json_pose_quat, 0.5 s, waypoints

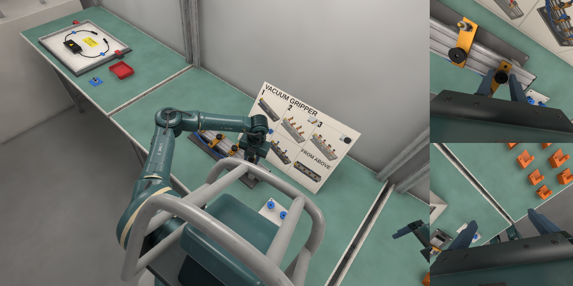R 386 -350 276, 0 0 -100, -55 -83 0, 110. L 497 177 99, 0 0 -100, 17 -99 0, 34. Base. Camera -25 -32 923, 48 37 -80, 61 -79 0
{"right": {"position": [0.386, -0.350, 0.276], "rotation": [0.000, -0.957, 0.289, -0.002], "gripper": 0.110}, "left": {"position": [0.497, 0.177, 0.099], "rotation": [0.002, 0.996, 0.086, 0.001], "gripper": 0.034}, "base": [0.000, 0.000, 0.000]}

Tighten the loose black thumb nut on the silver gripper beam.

{"left": {"position": [0.496, 0.178, 0.098], "rotation": [0.004, 0.771, 0.636, -0.002]}}
